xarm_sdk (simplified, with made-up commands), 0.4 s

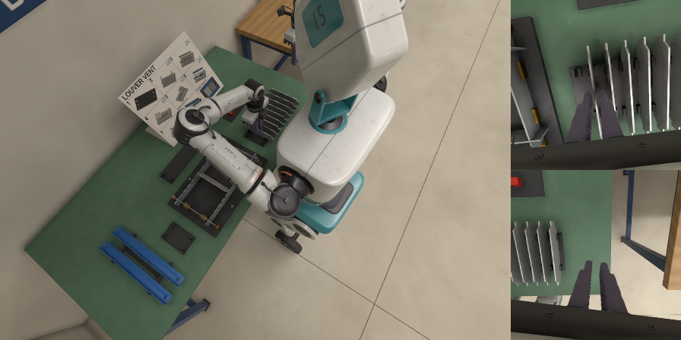R 399 -370 152, 0 0 -100, -8 -100 0, 14. L 362 -32 42, 0 0 -100, 9 -100 0, 13. Base. Camera -31 382 929, 29 -26 -92, -78 -62 -7
right.set_servo_cartesian([398.9, -370.3, 152.5, 179.8, 0.2, -4.3])
right.set_gripper_position(94)
left.set_servo_cartesian([362.3, -31.6, 41.9, -180.0, -0.1, 5.4])
left.set_gripper_position(88)
base.move(0.0, 0.0, 0.0)

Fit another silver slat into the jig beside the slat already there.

left.set_servo_cartesian([362.2, -31.7, 42.0, -180.0, -0.1, 5.4])
left.set_gripper_position(2)
base.move(-0.1, 0.0, 0.0)
